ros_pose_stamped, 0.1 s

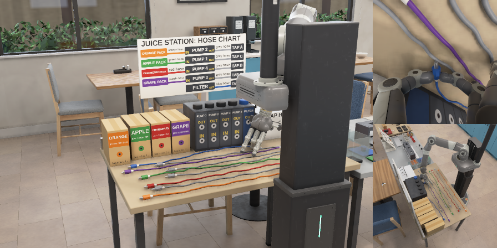R 545 -109 805, 9 23 -97, -73 67 9, 9, tips 0 -14 156, 30 120 161, 0 19 158, -30 101 174. Base. Camera -1181 764 1508, 92 -28 -29, -30 -96 -2
pose: {position: {x: 0.5454, y: -0.1093, z: 0.8052}, orientation: {x: -0.393, y: 0.910, z: 0.090, w: 0.090}}
gripper: {position: 0.0089}
thumb: {thumb_x: 0.0000, thumb_y: -0.0136, thumb_z: 0.1555}
index: {index_x: 0.0303, index_y: 0.1203, index_z: 0.1606}
middle: {middle_x: 0.0000, middle_y: 0.0186, middle_z: 0.1581}
ring: {ring_x: -0.0303, ring_y: 0.1008, ring_z: 0.1738}
base: {forward: 0.0000, left: 0.0000, turn_left: 0.000}

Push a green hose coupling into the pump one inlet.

pose: {position: {x: 0.5458, y: -0.1094, z: 0.8046}, orientation: {x: -0.394, y: 0.910, z: 0.085, w: 0.095}}
gripper: {position: 0.0000}
thumb: {thumb_x: 0.0000, thumb_y: -0.0003, thumb_z: 0.1476}
index: {index_x: 0.0303, index_y: 0.1134, index_z: 0.1658}
middle: {middle_x: 0.0000, middle_y: -0.0054, middle_z: 0.1439}
ring: {ring_x: -0.0303, ring_y: 0.0977, ring_z: 0.1752}
